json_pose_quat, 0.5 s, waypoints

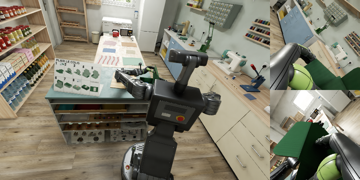R 446 88 1034, 14 99 0, 99 -14 0, 96, tips 15 -13 123, 21 106 124, 4 107 126, -13 107 122, -28 104 102. L 659 129 1031, 10 -100 0, -100 -10 0, 75, tips 18 18 121, 21 -72 125, 4 -71 126, -17 -142 101, -37 -122 87. Base. Camera -583 192 1701, 77 7 -63, 19 -97 12
{"right": {"position": [0.446, 0.088, 1.034], "rotation": [0.465, -0.534, -0.464, -0.532], "gripper": 0.096, "thumb": [0.015, -0.013, 0.123], "index": [0.021, 0.106, 0.124], "middle": [0.004, 0.107, 0.126], "ring": [-0.013, 0.107, 0.122], "little": [-0.028, 0.104, 0.102]}, "left": {"position": [0.659, 0.129, 1.031], "rotation": [0.476, 0.523, -0.475, 0.524], "gripper": 0.075, "thumb": [0.018, 0.018, 0.121], "index": [0.021, -0.072, 0.125], "middle": [0.004, -0.071, 0.126], "ring": [-0.017, -0.142, 0.101], "little": [-0.037, -0.122, 0.087]}, "base": [0.000, 0.000, 0.000]}

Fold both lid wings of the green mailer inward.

{"right": {"position": [0.447, 0.089, 1.033], "rotation": [0.459, -0.537, -0.462, -0.535], "thumb": [0.015, -0.011, 0.124], "middle": [0.004, 0.107, 0.125], "ring": [-0.013, 0.106, 0.121], "little": [-0.029, 0.104, 0.103]}, "left": {"position": [0.648, 0.141, 1.033], "rotation": [0.411, 0.574, -0.410, 0.578], "gripper": 0.078, "thumb": [0.015, 0.022, 0.118], "index": [0.022, -0.069, 0.125], "ring": [-0.017, -0.141, 0.101], "little": [-0.037, -0.121, 0.087]}}
